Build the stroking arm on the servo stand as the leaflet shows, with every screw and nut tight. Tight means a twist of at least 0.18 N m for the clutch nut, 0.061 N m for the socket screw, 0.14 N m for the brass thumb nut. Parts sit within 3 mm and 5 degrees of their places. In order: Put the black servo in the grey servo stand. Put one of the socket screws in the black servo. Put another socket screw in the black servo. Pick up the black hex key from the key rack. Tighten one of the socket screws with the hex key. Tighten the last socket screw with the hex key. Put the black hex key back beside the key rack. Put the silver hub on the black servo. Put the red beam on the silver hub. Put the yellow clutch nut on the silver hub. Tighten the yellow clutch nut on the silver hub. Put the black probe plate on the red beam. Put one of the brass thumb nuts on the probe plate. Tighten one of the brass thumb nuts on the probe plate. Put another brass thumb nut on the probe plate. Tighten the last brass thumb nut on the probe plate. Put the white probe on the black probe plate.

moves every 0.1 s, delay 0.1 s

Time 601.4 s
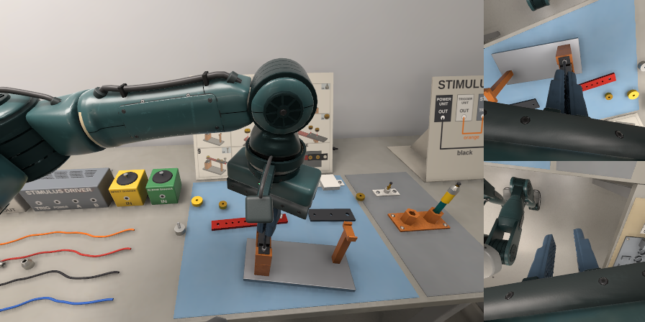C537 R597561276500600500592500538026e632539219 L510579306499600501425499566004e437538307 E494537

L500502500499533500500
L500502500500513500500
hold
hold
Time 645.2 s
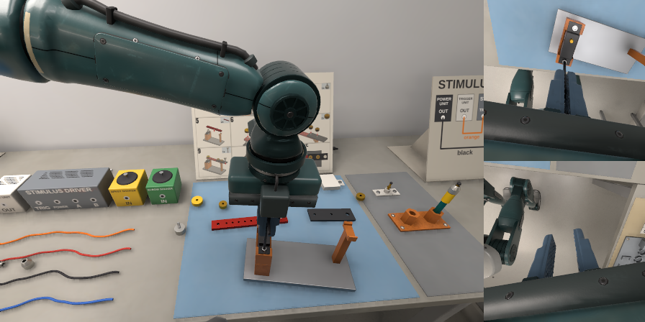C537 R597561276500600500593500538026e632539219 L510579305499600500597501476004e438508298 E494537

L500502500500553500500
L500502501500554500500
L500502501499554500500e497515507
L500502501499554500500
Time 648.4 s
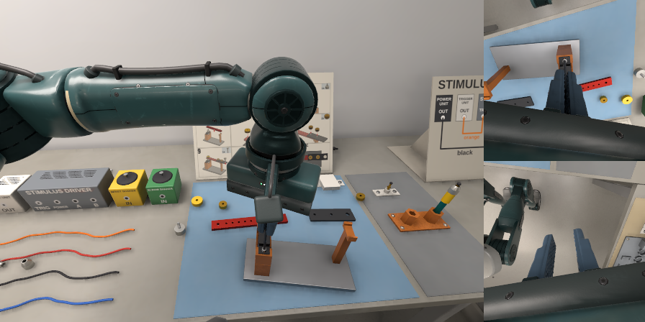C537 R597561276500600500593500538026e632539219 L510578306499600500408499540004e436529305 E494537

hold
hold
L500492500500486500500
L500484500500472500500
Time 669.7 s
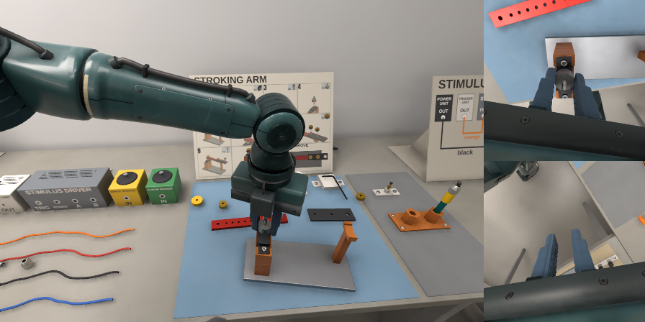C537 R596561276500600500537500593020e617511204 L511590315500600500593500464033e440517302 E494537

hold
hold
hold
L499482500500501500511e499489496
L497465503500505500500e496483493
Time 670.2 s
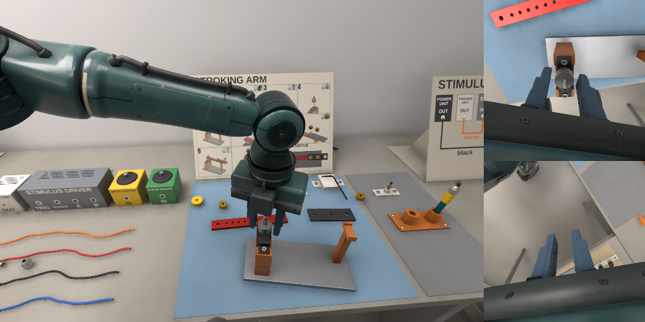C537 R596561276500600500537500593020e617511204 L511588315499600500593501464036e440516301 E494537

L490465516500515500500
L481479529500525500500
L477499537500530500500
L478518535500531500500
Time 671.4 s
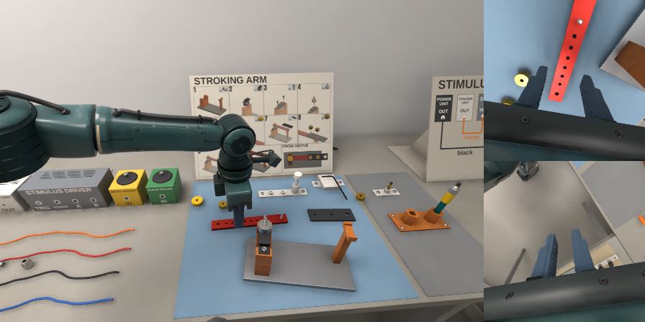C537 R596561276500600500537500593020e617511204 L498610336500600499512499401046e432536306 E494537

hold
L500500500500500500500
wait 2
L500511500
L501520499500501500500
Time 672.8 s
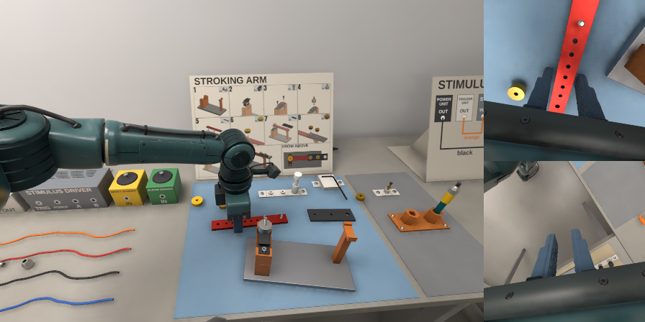C537 R596561276500600500537500593020e617511204 L498616336500600500511500401024e432540306 E494537

hold
hold
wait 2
L500482500500501500500
L501464499500502500500
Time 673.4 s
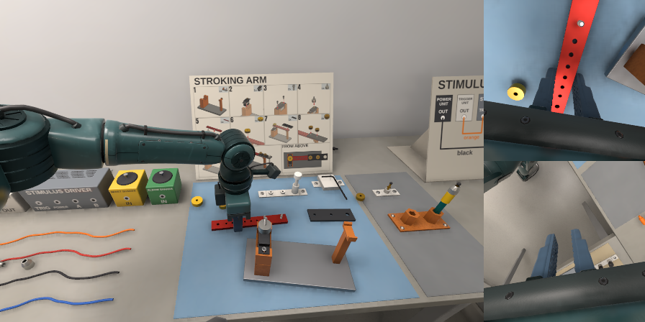C537 R596561276500600500537500593020e617511204 L497615335500600500510500401024e432540306 E494537

L503452498500503500500e497474496
L504451496500504500500e501473496
L507451494500505500500e502474495
L510453491499505500500e505477495
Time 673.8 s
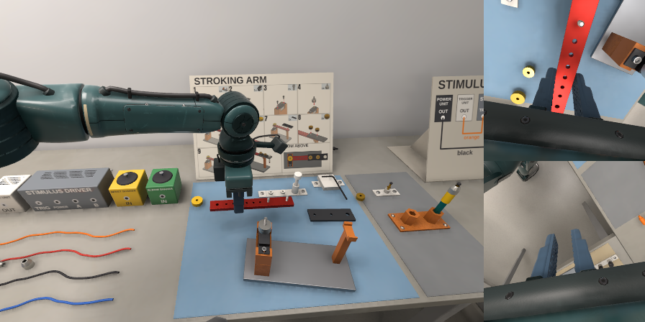C537 R596561276500600500537500593020e617511204 L499592334500600500504500400024e431528304 E494537

L515456487499505500500e510479496
L520460482500505500500e514480496
L526468477500505500500e518482496
L531477472500504500500
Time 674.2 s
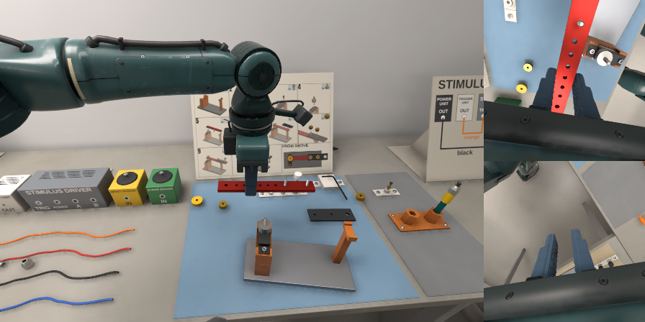C537 R596561276500600500537500593020e617511204 L507576327500600500497500400024e437519302 E494537

L535491470500504500500
L534505470499505500500
L525518477499504500500
L514524487500503499500
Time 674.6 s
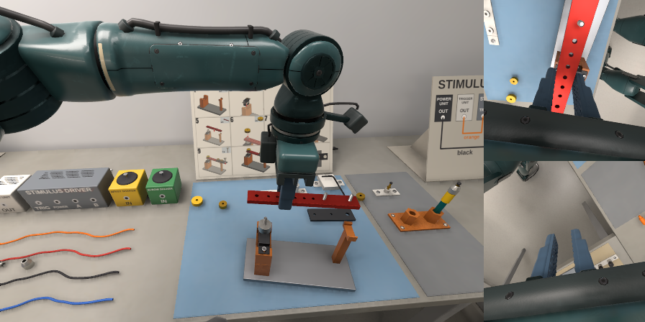C537 R596561276500600500537500593020e617511204 L520575316499600499491499400024e446517302 E494537

R500500500 L505517495
hold
hold
hold
hold
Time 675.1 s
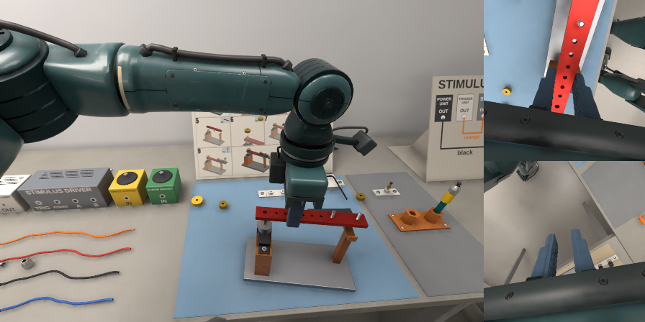C537 R596561276500600500537500593020e617511204 L522581314500600499489499401024e448521303 E494537

hold
L501502501e501497499
L502505501
L502505500500501500500
hold
L500501500
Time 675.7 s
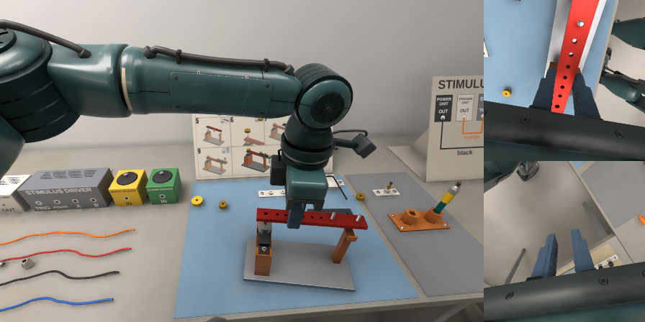C537 R596561276500600500537500593020e617511204 L522582314500600499489499401024e449521303 E494537

hold
hold
hold
L500501500
L500503500
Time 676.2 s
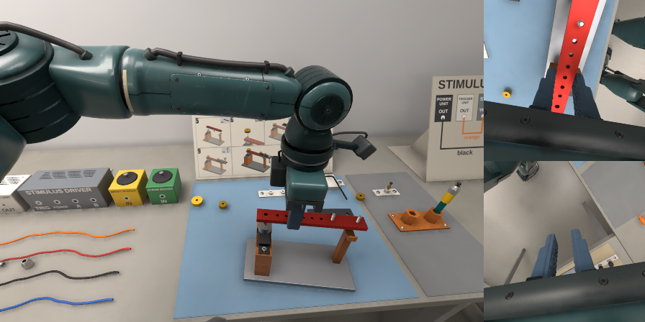C537 R596561276500600500537500593020e617511204 L522583314500600499489499401024e449521303 E494537

L500507499
L500509499
L500510500
L500509500
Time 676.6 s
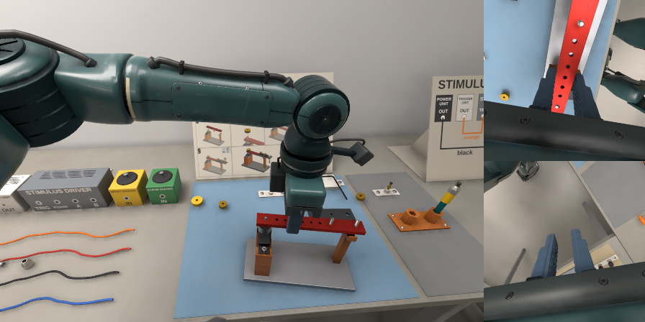C537 R596561276500600500537500593020e617511204 L522586314500600499489499401024e449523304 E494537

L500506500
hold
hold
L500501500500500500511
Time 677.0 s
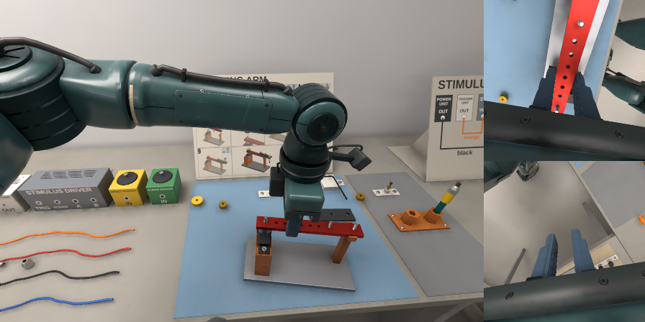C537 R596561276500600500537500593020e617511204 L522588314500600500489500401024e449523304 E494537

hold
hold
hold
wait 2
L494483504500499500515
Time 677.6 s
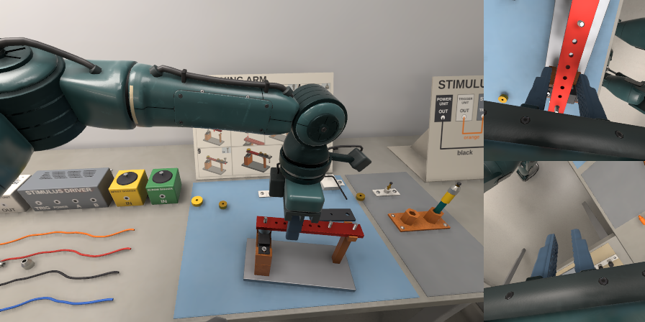C537 R596561276500600500537500593020e617511204 L522588314500600500489500401035e449523304 E494537

L487468510
L474470520500499500500
L462483528e469493497
L456493533500498500500
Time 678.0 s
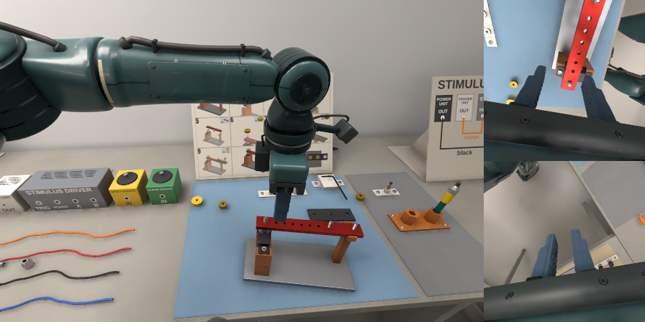C537 R596561276500600500537500593020e617511204 L512577321500600499490499401050e440519303 E494537

L455498534
L455504534500498501500
L456507533500498501500
L457513532500498500500e475509497
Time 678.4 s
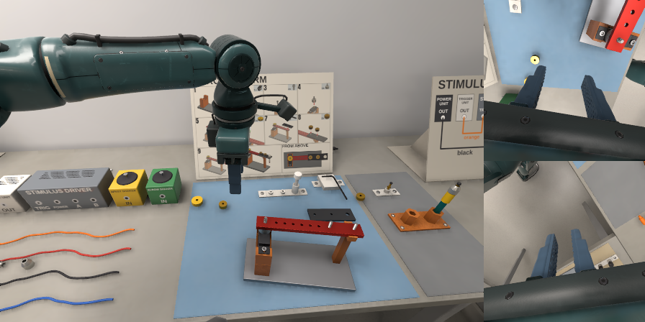C537 R596561276500600500537500593020e617511204 L496578334500600499493499400050e430521302 E494537

L458518531501498500500e478510497
L461526530501498500500e482515499
L465533527500498500500e486519500
L472541521
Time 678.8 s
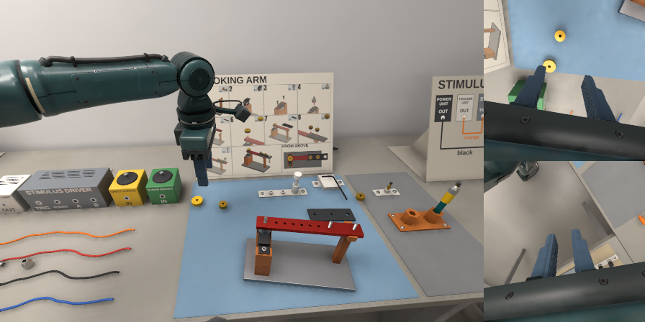C537 R596561276500600500537500593020e617511204 L477589348501600499496499400050e419529301 E494537

L480546515501498501500
L488545509
L495538504501499500500
L499523501
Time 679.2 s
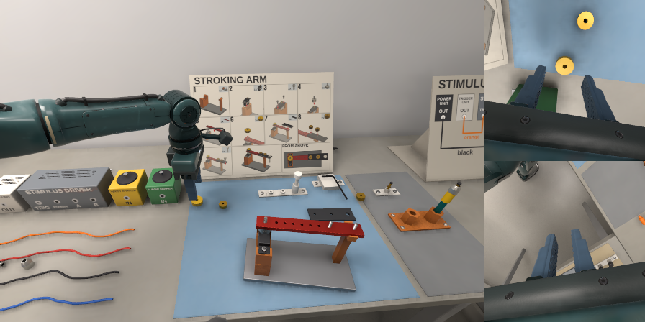C537 R596561276500600500537500593020e617511204 L471607352500600500497500400050e417539302 E494537

hold
hold
hold
hold
hold
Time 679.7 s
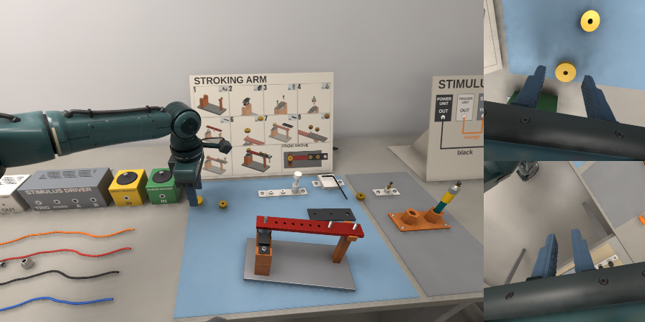C537 R596561276500600500537500593020e617511204 L471609352500600500498500400050e417540302 E494537

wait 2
L500510499e502500501
L500518498e501507501
L500515499e501507501
hold
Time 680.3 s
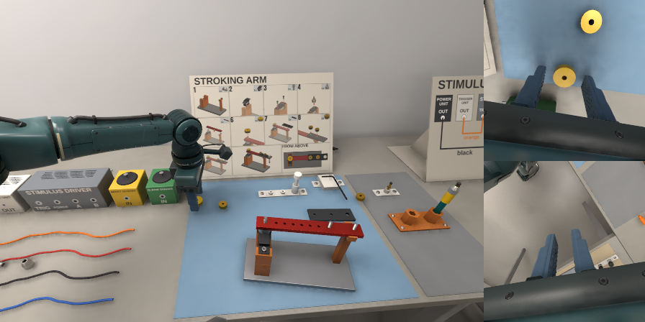C537 R596561276500600500537500593020e617511204 L471614352500600500498500400050e417541303 E494537

hold
hold
L500500499499500500460
L500500499499500500460
L500500500500500500460
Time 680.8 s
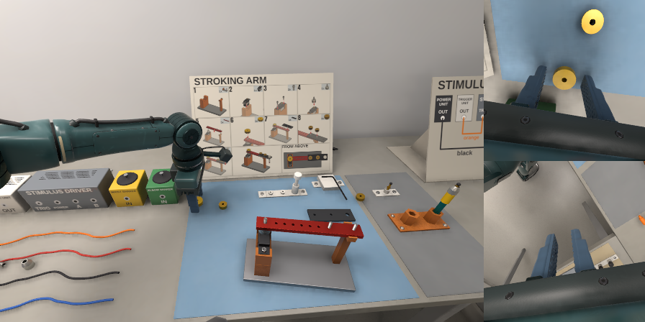C537 R596561276500600500537500593020e617511204 L471615352500600500498500400044e417542303 E494537

L500500500500500500465
hold
hold
hold
hold
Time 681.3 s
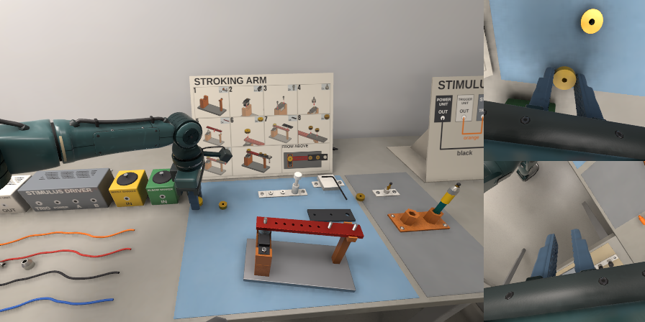C537 R596561276500600500537500593020e617511204 L471615352500600499498499400028e417542303 E494537

L500482500500486500500
L501463499500471500500
L503454497500461500500e499473497
L506455494500455500500e502472497
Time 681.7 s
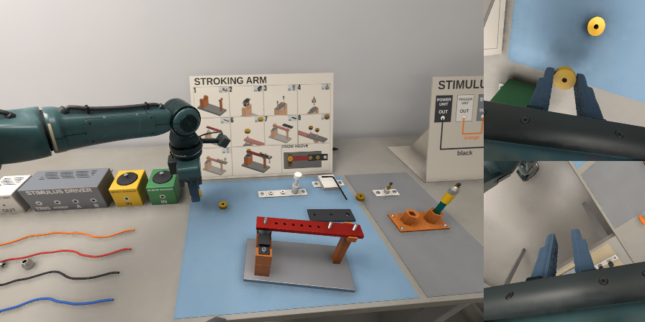C537 R596561276500600500537500593020e617511204 L471605352500600500525500403028e417538302 E494537

L510456491499452500500e504472496
L514457488499452500500e506474496
L519461483499452500500e508474496
L523466479499451500500e509474495
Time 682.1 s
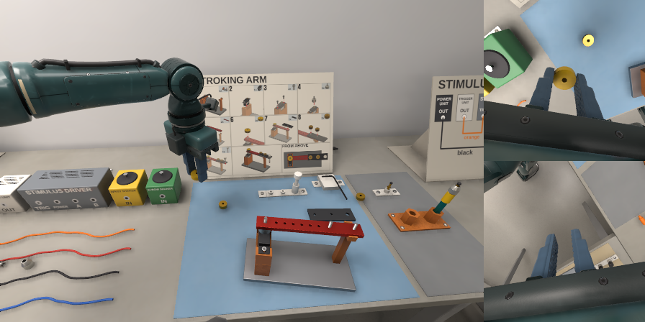C537 R596561276500600500537500593020e617511204 L477584346500600500586500449028e419523300 E494537

L526471476499451500500e512475495
L529477474500452500500e514477495
L531482471500451500500e516478495
L533488470499451499500e519478495
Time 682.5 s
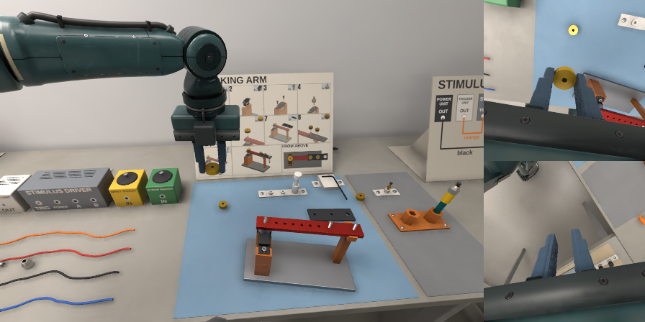C537 R596561276500600500537500593020e617511204 L489573335499600500598501518028e425513298 E494537

L534494469499451499500e522479495
L534499469499451500500e524481494
L534504469500451500500e526483494
L532510470500453500500e527485494
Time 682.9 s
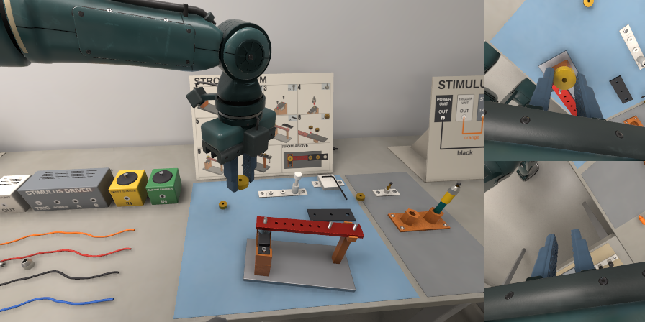C537 R596561276500600500537500593020e617511204 L503573322499600500562500578028e435504295 E494537

L524517477500461499500e522491496
L514522486500470499500e516497499
L506516494499483499500e508500500
Le503500500
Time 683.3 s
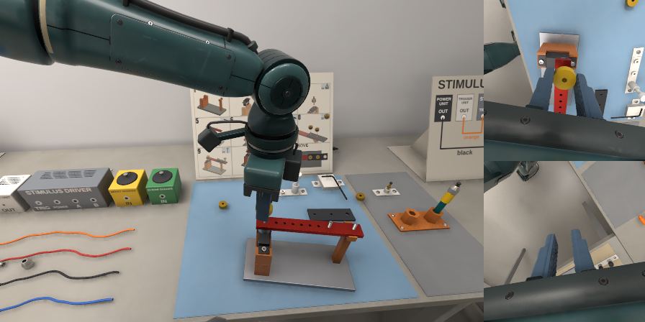C537 R596561276500600500537500593020e617511204 L511580315500600500523500597028e443502294 E494537

hold
hold
Le497508505
L500500500e491521513
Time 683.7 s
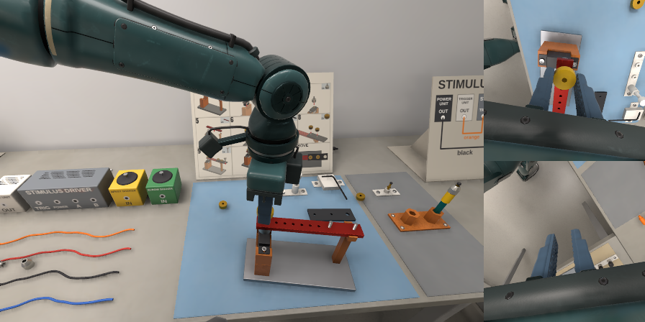C537 R596561276500600500537500593020e617511204 L511580315500600499522501597028e443502294 E494537

Le488531517
Le489536517
L501500500e492538516
Le495539514
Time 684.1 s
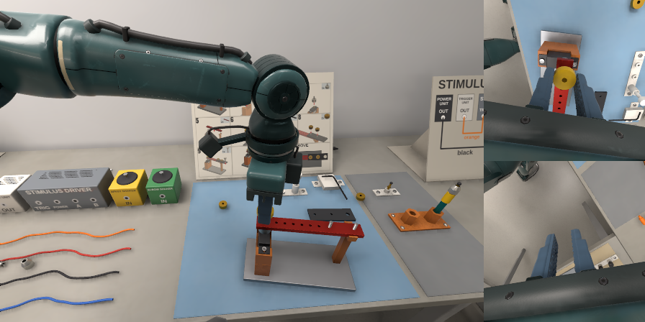C537 R596561276500600500537500593020e617511204 L511580315500600499522501597028e438518302 E494537

Le497540512
L500500500e499542510
Le503542508
L500500500e504540505
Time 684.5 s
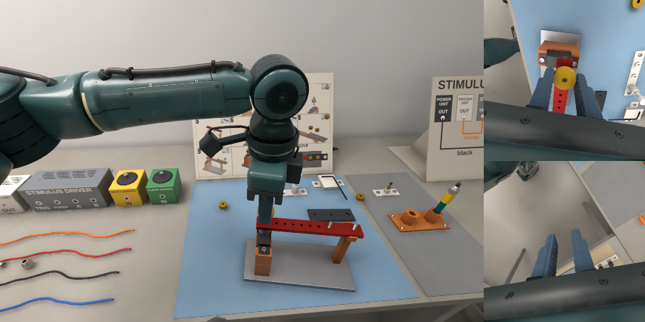C537 R596561276500600500537500593020e617511204 L511580315500600499522501597028e437535306 E494537

Le508540504
Le507532501
hold
hold
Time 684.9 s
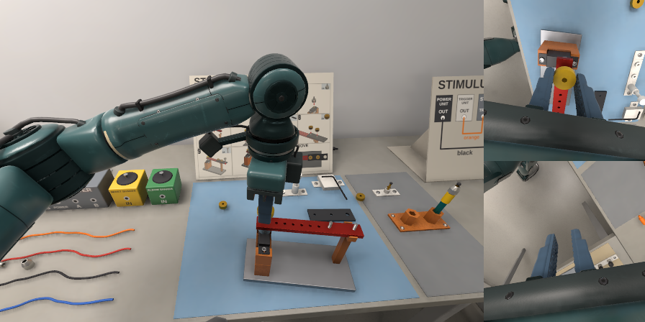C537 R596561276500600500537500593020e617511204 L511580315500600499522501597028e440547307 E494537

hold
hold
L501503500
L501505499500500501500e499498500
L501505499e499492501
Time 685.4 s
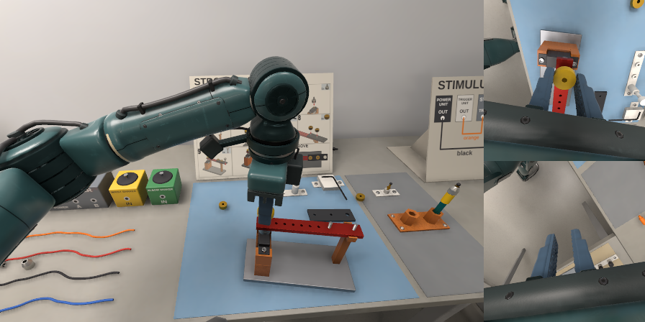C537 R596561276500600500537500593020e617511204 L511581315499600499523501597028e440547307 E494537

L500503500e498491500
L499503501e498494500
L500504500e499495500
L500506500e499495500
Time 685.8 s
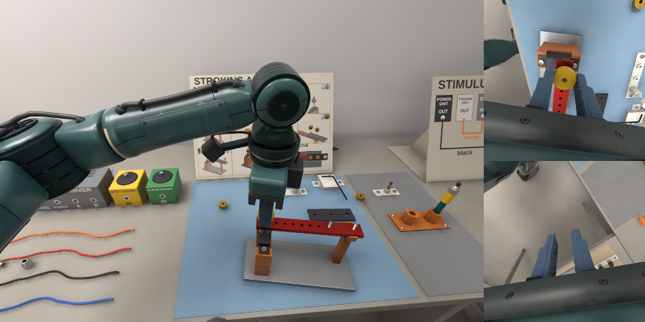C537 R596561276500600500537500593020e617511204 L511583315499600499523501597028e439544307 E494537

L500507500e498496500
Re500502500 L499505500e498497500
hold
hold
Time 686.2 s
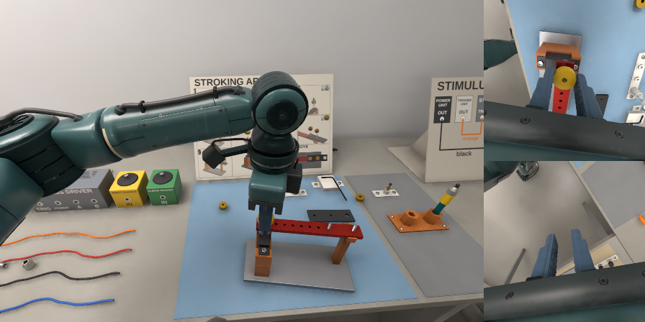C537 R596562276500600500537500593020e617511204 L511584315499600500522500597028e438543307 E494537

hold
L500503500500523500500
L500503500500546501500
L500503500500556500500
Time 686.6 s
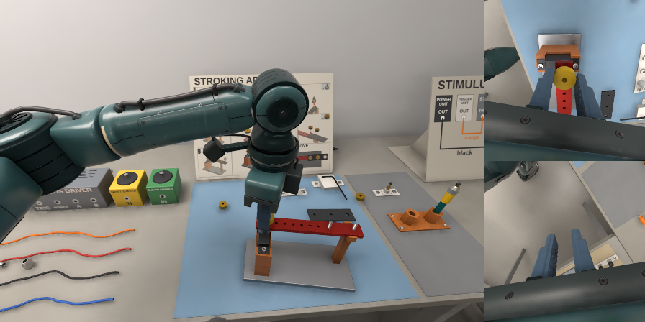C537 R596561276500600500537500593020e617511204 L511584315499600500552501585028e439543307 E494537

L499503500500556500500
L499503500500557500500
L500503501500557500500e501499500
L500503501500557500500
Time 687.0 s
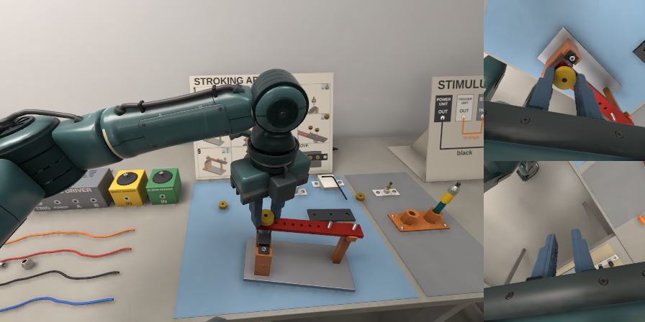C537 R596561276500600500537500593020e617511204 L511584315499600500598501520028e439543307 E494537

L500503501500557500500
L500503501500558500500
L500503501500557500500
L500503501500557500500
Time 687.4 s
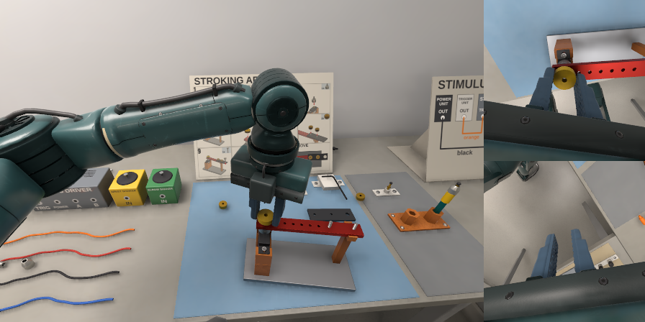C537 R596561276500600500537500593020e617511205 L511584315499600500581501442028e439544307 E494537

L500503501500557500500
L501503501500557500500e497489499
Re500500500 L501503501500557500500
L501503501500558500500
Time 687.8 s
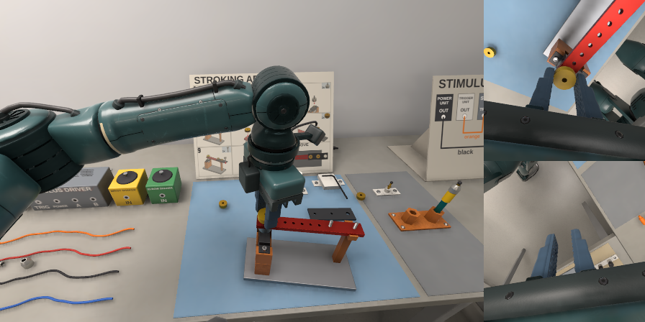C537 R596560276500600500537500593020e617511205 L511583315499600500512500401028e438540307 E494537

L501503500500558500500
L501503500500557500500
L501503500500557500500
L501503500500557500500e500501500
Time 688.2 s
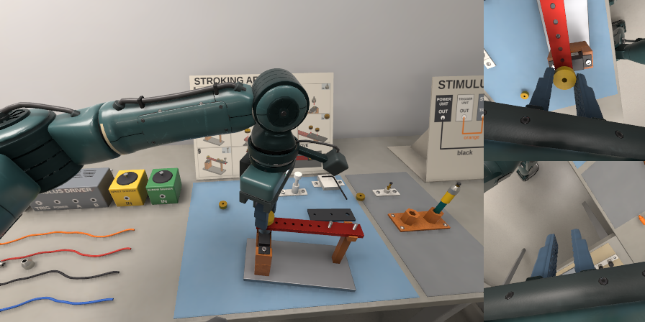C537 R596561276500600500537500593020e617511204 L511584315499600500435499424028e438542307 E494537

L501503500500557500500
L501503500500558500500
L501503500500558500500
L501503499500557500500
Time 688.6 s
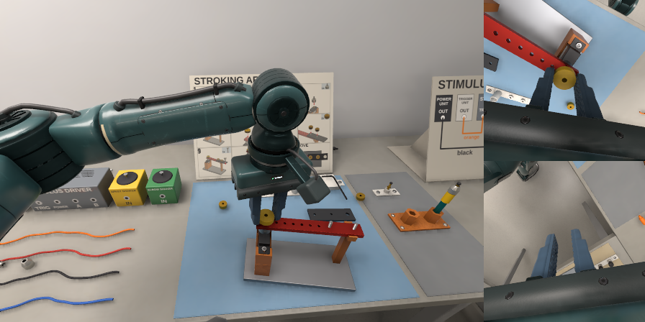C537 R596561276500600500537500593020e617511204 L511584315499600500400499497028e439542307 E494537

L500503499500557500500
L500503499500558500500e500500500
L500503499500558500500
L500502499500557500500
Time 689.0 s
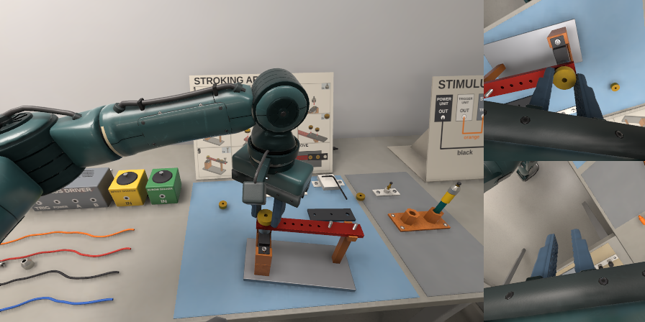C537 R596561276500600500537500593020e617511204 L511584315499600500430499572028e438542307 E494537

L500502500500553501500
L500502500500534501500
L500502500500514500500
hold
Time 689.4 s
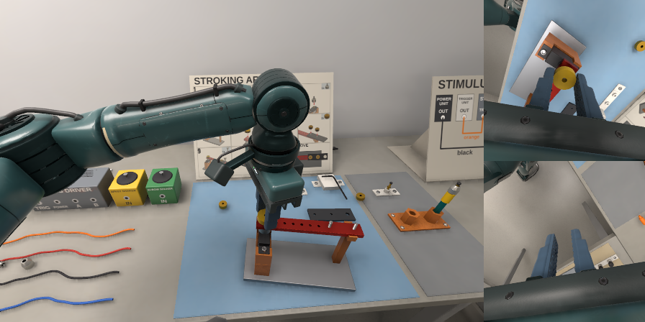C537 R596561276500600500537500593020e617511204 L511584315499600500474500597028e439543307 E494537

hold
L500502500500477500510
L500502500500454500507e500498500
L500502500500444500500
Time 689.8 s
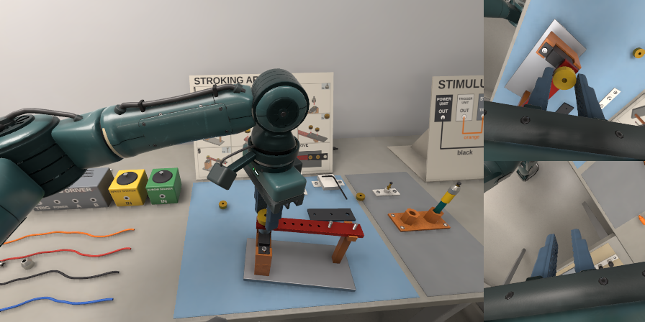C537 R596561276500600500537500593020e617511204 L511585315499600500445499583035e439543307 E494537

L500500500500443500500
L500500500500443500500
L500500500500443500500e501498500
L500500500500443500500
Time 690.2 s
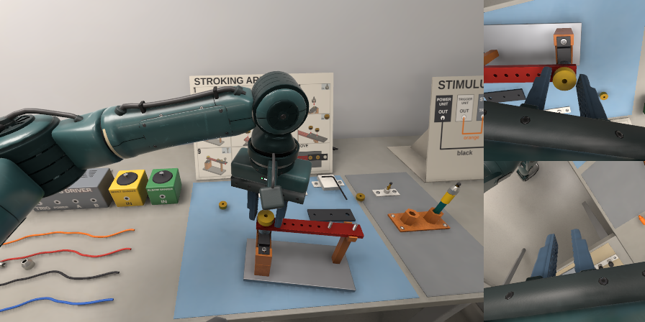C537 R596561276500600500537500593020e617511204 L511585315499600500401499515035e439543307 E494537

L500500500500443500500
L500500500500443500500e501497500
L500500500500444500500
L500500500500444500500
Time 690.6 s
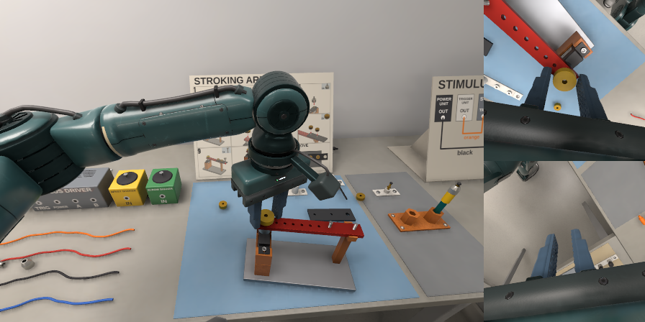C537 R596561276500600500537500593020e617511204 L511585315499600500422499437035e438542307 E494537

L500500500500443500500e500498500
L500500500500443500500
L500500500500443500500
L500501500500444500500e500497500
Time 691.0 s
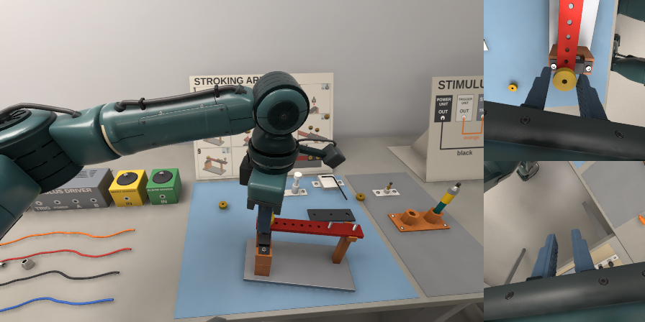C537 R596561276500600500537500593020e617511204 L511585315499600500494500400035e438542307 E494537

L500500500500444500500
L500500500500443500500
L499500500500443500500e498496499
Re500503500 L499500500500443500500
